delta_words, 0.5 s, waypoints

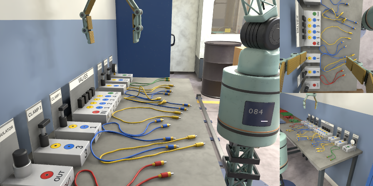R -93 67 794, 4 100 2, 97 -3 -23, 150. Camera 1249, 0 31 95, 100 1 0

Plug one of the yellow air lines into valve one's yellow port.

R right 49 down 55 away 36 tipaway 7 cw 18 tipright 11 close 83
